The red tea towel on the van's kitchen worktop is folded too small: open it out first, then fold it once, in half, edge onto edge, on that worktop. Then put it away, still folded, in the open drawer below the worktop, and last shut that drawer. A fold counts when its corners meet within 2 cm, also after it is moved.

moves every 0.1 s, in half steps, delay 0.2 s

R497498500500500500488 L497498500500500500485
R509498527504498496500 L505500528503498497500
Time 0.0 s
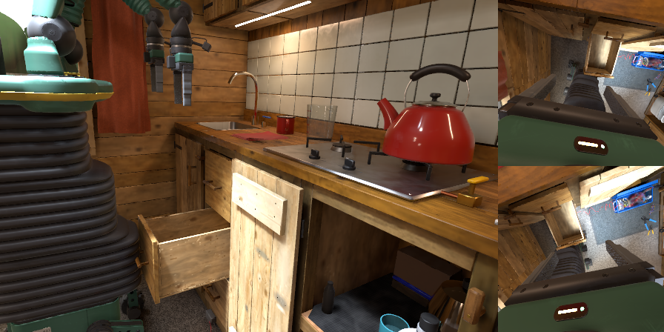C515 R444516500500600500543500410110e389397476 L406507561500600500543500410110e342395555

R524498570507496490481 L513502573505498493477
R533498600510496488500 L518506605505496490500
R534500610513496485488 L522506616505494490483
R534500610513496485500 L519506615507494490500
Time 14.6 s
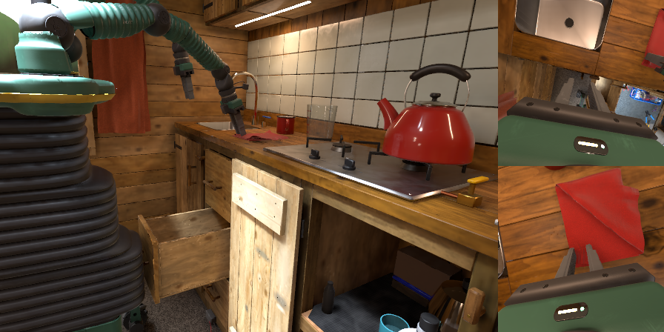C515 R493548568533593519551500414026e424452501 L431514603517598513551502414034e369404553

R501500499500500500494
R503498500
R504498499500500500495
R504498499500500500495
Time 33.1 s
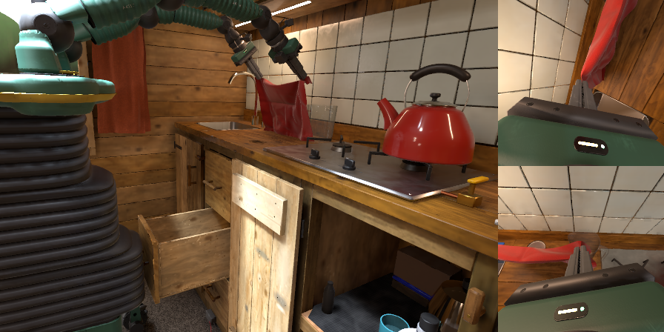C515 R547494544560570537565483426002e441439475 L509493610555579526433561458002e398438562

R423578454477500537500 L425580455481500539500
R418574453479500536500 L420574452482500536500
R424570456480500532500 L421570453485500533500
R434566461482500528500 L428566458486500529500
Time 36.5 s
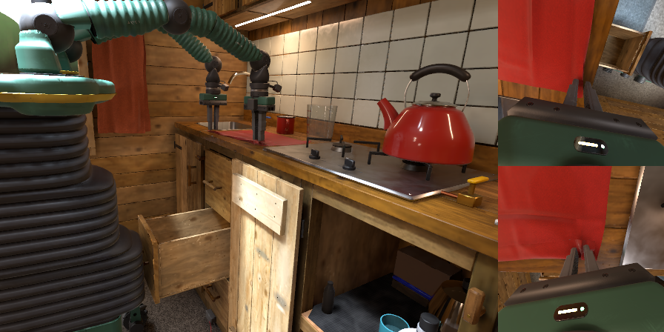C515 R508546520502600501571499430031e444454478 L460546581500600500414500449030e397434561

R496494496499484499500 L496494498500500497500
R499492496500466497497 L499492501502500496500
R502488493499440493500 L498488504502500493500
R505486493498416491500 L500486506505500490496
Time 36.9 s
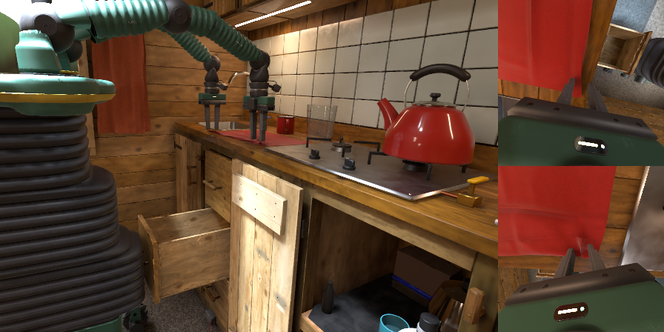C515 R508545520503600501583498444028e444452477 L460545581502600501414502449030e396433561

R505484493498398489500 L498484507506500489500
R506484495498392489500 L500484508506500486500
R509484495498400486500 L501484510505500487500
R510486499499416487493 L502486509505500490494
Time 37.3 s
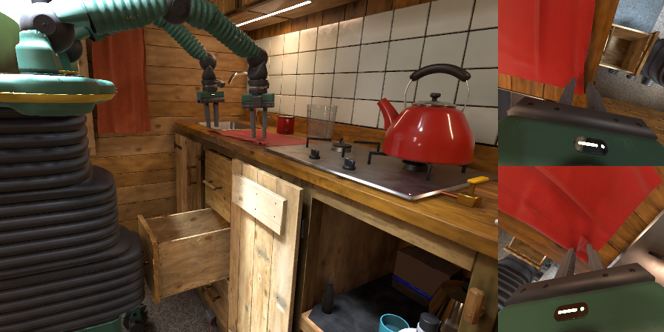C515 R510543519509600503599491505028e445446473 L460543583510599504415511449026e393428561

R511490503502442487500 L505492509505500493500
R518498508503466489484 L512496513503500494488
R539506521505486487500 L536508524
R555518533506496489493 L555520533500500500494
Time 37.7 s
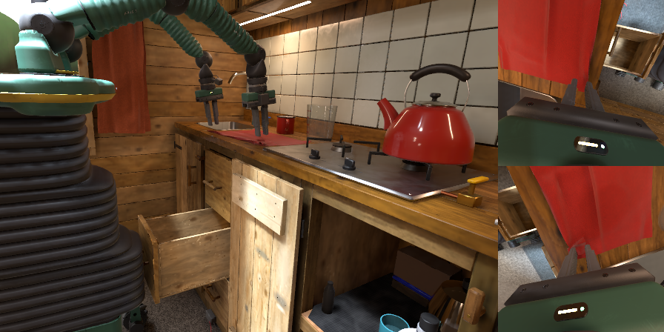C515 R513541519515598509585482549007e445443469 L462541585516598507415517450006e391426561

R543530526 L543530526
R518534511 L518534511
R493524495 L494522497
R479510486499502501500 L482510489
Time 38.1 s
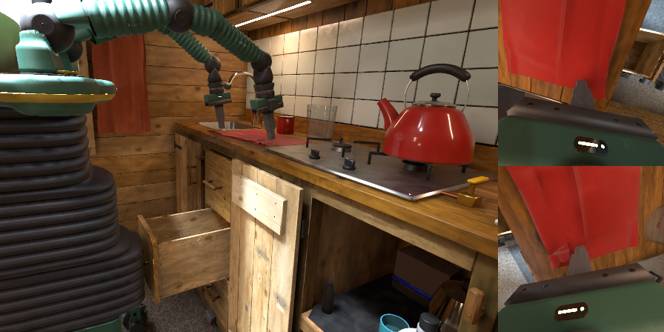C515 R522547525519598512584478550000e447455473 L470547591515599507415516450000e397437564

R470500482 L478500488
R463498480497500503500 L476500486
R456500473498500504500 L475500485
R450500470498500504500 L474498483
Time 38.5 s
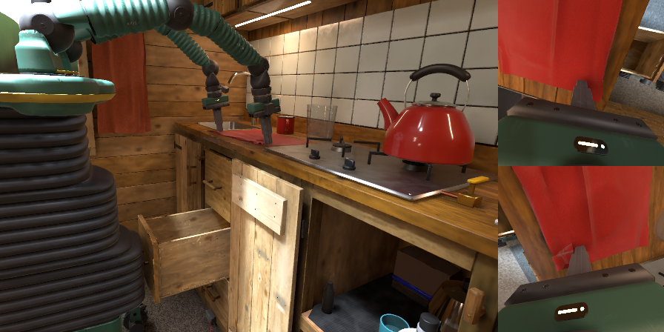C515 R515549521518598510584480550000e447450471 L466549588516598507415517450000e396434563

R445496467e493454474 L470496482
R442496467497500503500 L467496482
R445498467 L465498480
R447498470500500503500 L465498480
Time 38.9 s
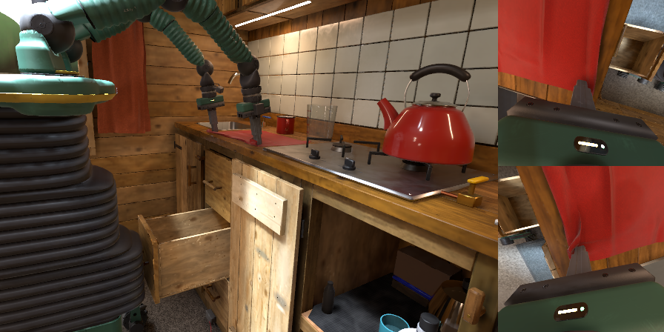C515 R505549515516598509585481550000e444438466 L461549585516598507415518450000e393430562

R450496473 L463496477
R452494471 L459494476
R452490471 L453488473
R454484471499500501516 L453484473499500501516
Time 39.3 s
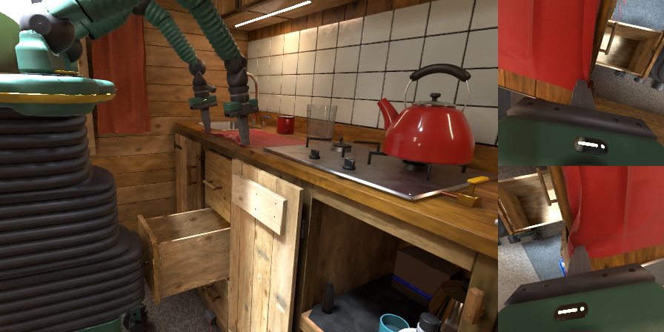C515 R494548508515598509585482550000e441430462 L452548580516598507415518450000e390424559

R468476480497500506500 L467478482497500503500
R488468490494500508538 L486470494495500510538
R513456499489500518500 L504458510492500521500
R524450505485500525500 L515448519488500528500
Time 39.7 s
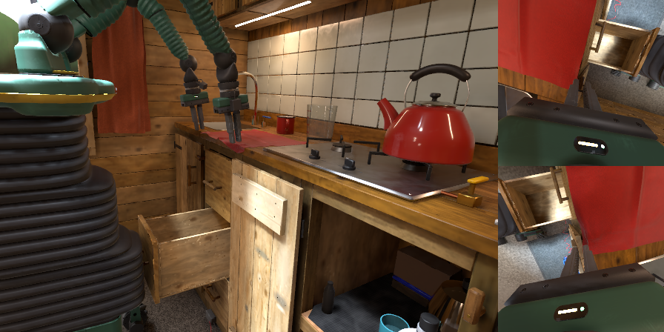C515 R488544505513599507585485550028e437424460 L446544577513599506415514449027e386419558

R517466504489500521500 L512464513491500519500
R504486502 L504486504
hold
L493496498500500500500
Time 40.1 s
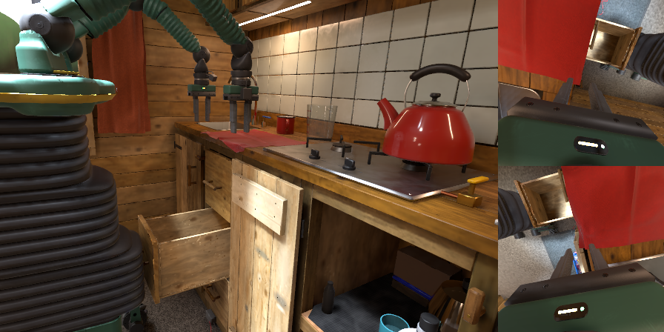C515 R492537505500600500586500551038e441429460 L449537579500600500414500449038e388422560

hold
hold
hold
R499500501 L500500500
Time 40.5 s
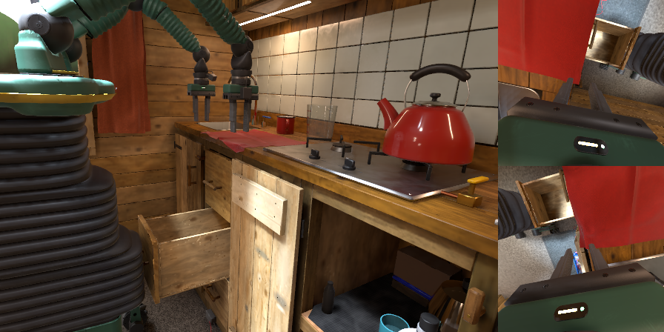C515 R492537505500600500586500551038e441429460 L448537579500600500414500449038e388422560

R499500501
L500498500
hold
L499498499
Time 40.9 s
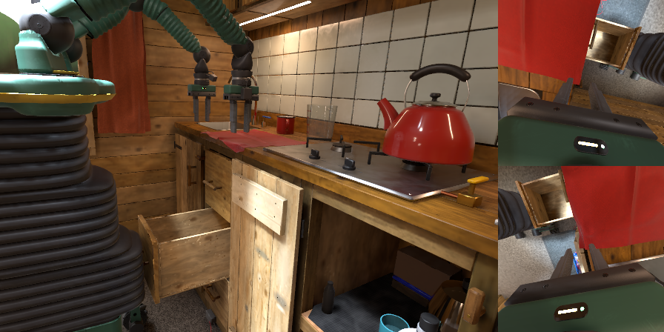C515 R492537506500600500586500551038e441429461 L449537580500600500414500449038e388422560

hold
R497500497506500486500 L494502500508500488500
R496506496520500465500 L490506504521500467500
R490510493529500452503 L484510504529500452503
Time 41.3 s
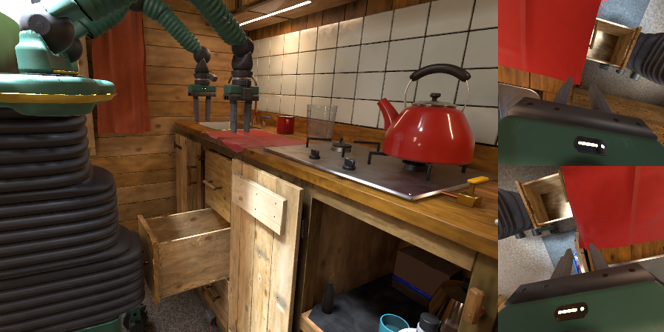C515 R492538506503600502586496551038e440427460 L449538580503600502414504449038e387421560

R488512492529500449500 L483510499530500447500
R489516497527498453503 L487516498527500450503
R493520501527498459500e436498611 L496520498524500456500e546516403
R497522503526500460500e450530620 L500522503524500459500e560542415
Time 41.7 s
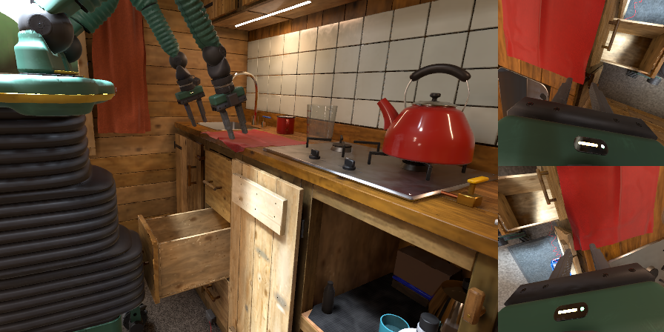C515 R491541504537590521578457546042e428416465 L446541580537590522423543454041e385413546

R503528500526502454500 L500530506527500456500
R506534497526502451500 L498536504529500454500
R504534496522500456500 L498536504527498461500
R509530498517500465500 L503530503521498470500e557602485
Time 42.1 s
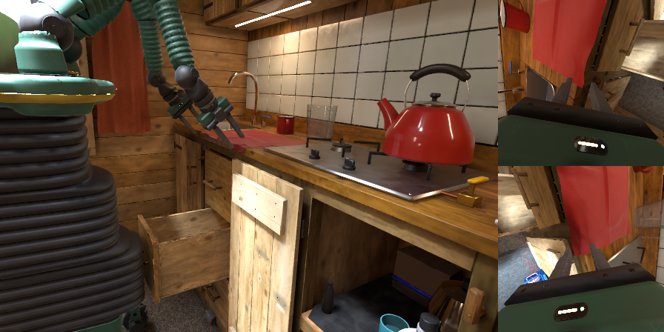C515 R490548505562569538560428534042e422427488 L446548580563569536441572464041e400427531

R519520509511500479500 L517520509514500479500e534570507
R528508515506500489487 L528506518508500488487e517538509
R518498511
R503492503500502497473 L503494503500500500474
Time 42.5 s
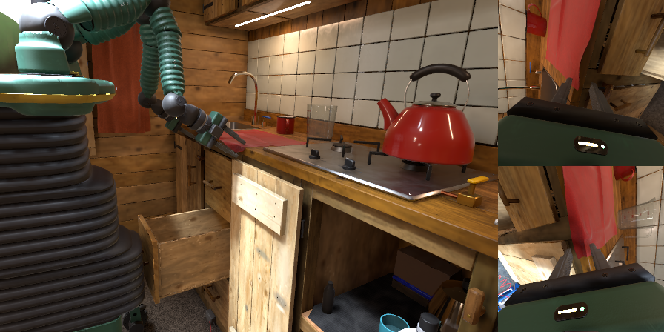C515 R494552507572554543547416528041e426442495 L450552583573554543454584473040e408442530

R494490497500500500500 L494490497
R490490495497500503492 L490492495498500504484
R494488497498500504493 L494490497498500504500
R496490498497500506500 L494492497497500506500
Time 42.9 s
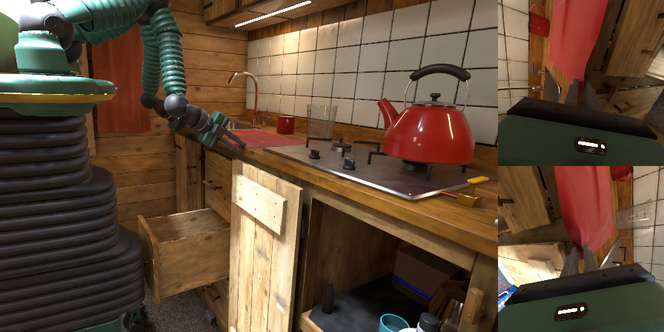C515 R494551507573554543546416528009e425440495 L450550583573554543454584473003e407440530

R499492499494500508500 L497494497494500508500
R499488501492500512500 L499490499491500514500
R496478501489500521500 L496480498486500521500
R493466498483500529500 L494468497483500529500
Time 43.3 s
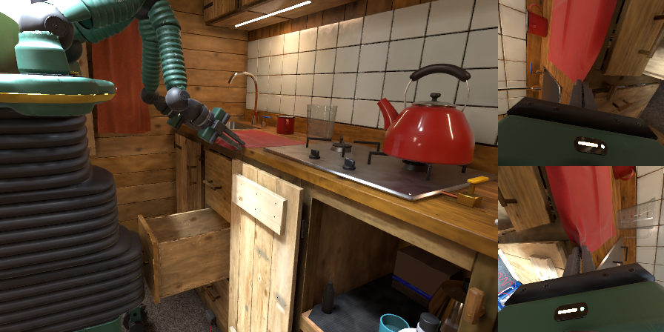C515 R494549507569560541552420531008e424435492 L449549583569560541449580469002e404434530

R489452497477500540500 L492452494476500539500
R489446494476500544500 L490442493474500543500
R498456491482500528500 L490456498483500529500
hold
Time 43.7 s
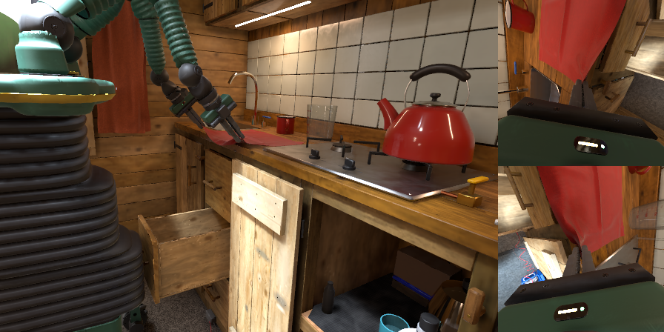C515 R492541507550581530570442541008e421417477 L448540582551580530431559458002e390415536

R500498500
hold
hold
hold
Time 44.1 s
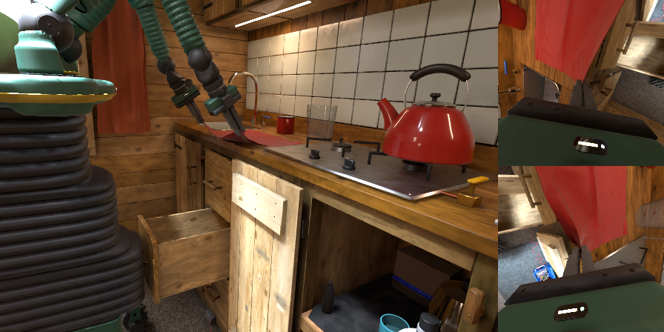C515 R493538506547584527572446543008e422415472 L448538582547584528428555457002e387413539

hold
hold
hold
hold
R493450498499500501500 L494450497498502504500
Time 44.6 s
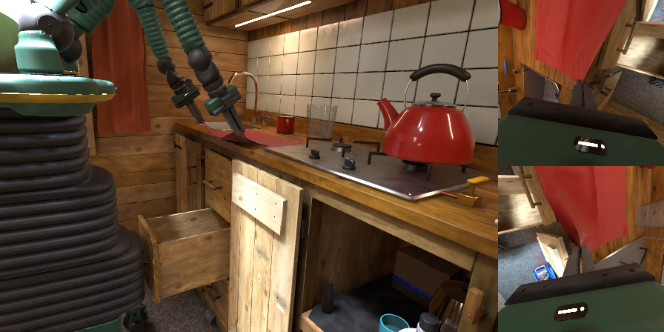C515 R493538506547584528572446543008e422415472 L448538582547584528428555457002e387413539

R489406494497500506500 L489404494495502507500
R488398490494500508500 L485398492494500511500
R493420493492500512500 L490422495494500514500
R510458505488500519500 L508458506491500519500
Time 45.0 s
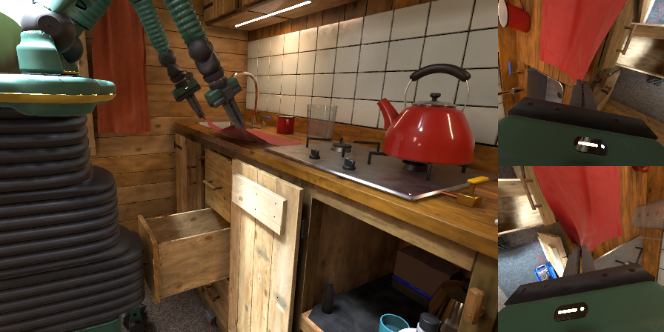C515 R492527505544586526574449543008e419407458 L447526582545586526426552456002e374404541

R530490518485500525500 L530490518485500525500
R558510536485498528500 L558510533482500528500
R577520548486500529500 L577522546482500528500
R576542547488500525500 L577544546485500522500
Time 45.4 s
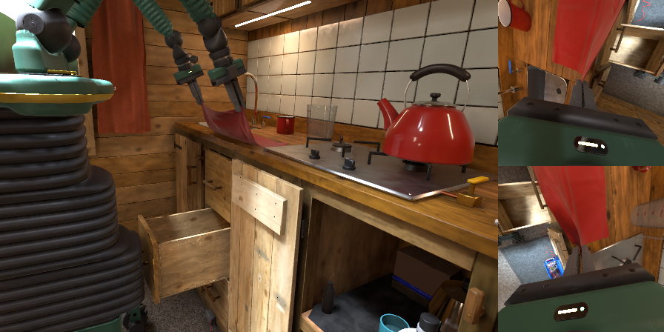C515 R495519507532593518580464548008e430414452 L450519583531593519420536453002e375407552

R568562538491500517495 L568562541489500515500
R555566531494500508500 L555564533495500507500
R546556526 L546556529
R537544520500502494500 L537544523
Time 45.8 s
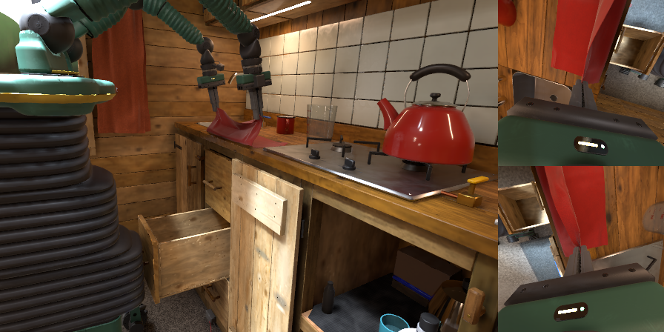C515 R511530517514599510585483550003e446439463 L466530593515599508415517450002e391428563

R532536517 L530534518
R519520509503500494500 L518518511
L506506503
R500494497500500497500
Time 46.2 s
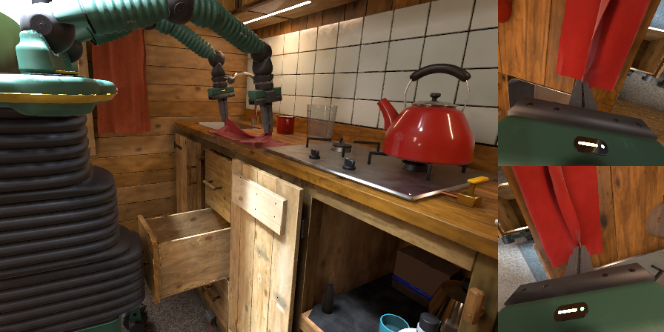C515 R519541522515598509585482550003e448452469 L474541598515599508415517450002e397440566

hold
hold
hold
hold
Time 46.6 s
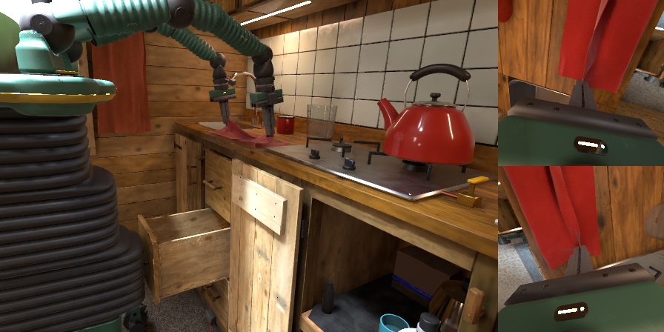C515 R519540521517598510584481550003e448451469 L474540598516598509415518450002e397439566

L499496499
R496496496
hold
L497496497
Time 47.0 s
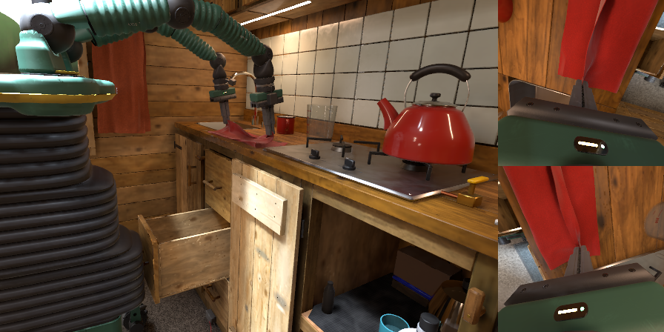C515 R520540521516598509584481550003e448451469 L474540598516598509415518450002e397439566

R497498500
hold
hold
hold
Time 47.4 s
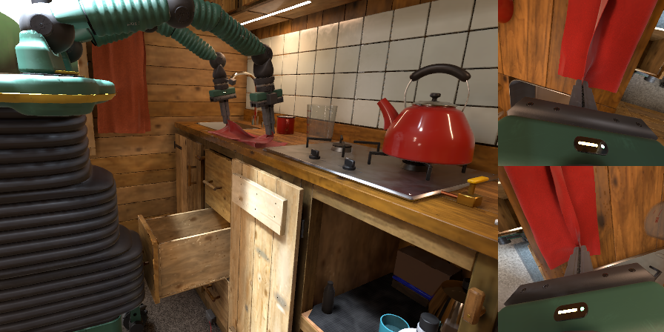C515 R519540521516598509584481550003e448451469 L474540598516598509415518450002e397439565

hold
hold
R520500498505500493500 L521500508
R541504497508500488500 L542504516
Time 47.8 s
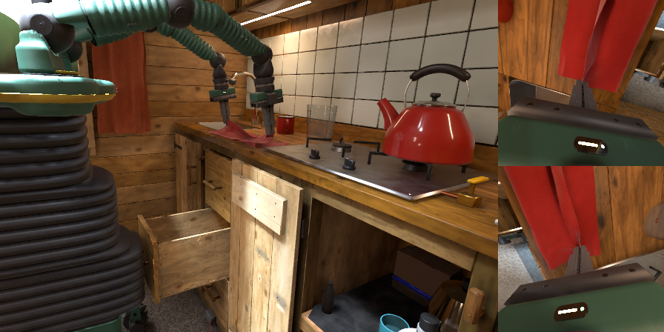C515 R519540521516598509584481550003e448451469 L474540598516598509415518450002e397439565

R544508500509500486500 L545510516501500499500
R537510504508500488500 L538512514504500496500
R525512504506500489500 L526512511505500493500
R520512504506500489500 L520514506505500493500
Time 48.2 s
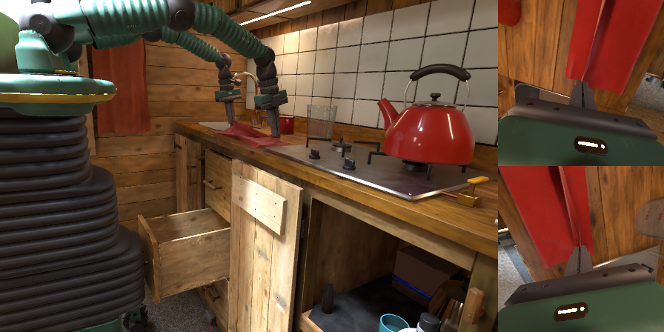C515 R528542522525596515582471549003e449455468 L483542601516598510415519450002e402452565

R514516503505500490500 L514516503503500492500
R510520502503500494500 L510520502503500492500
R504512502 L504512502503500494500
R500502500
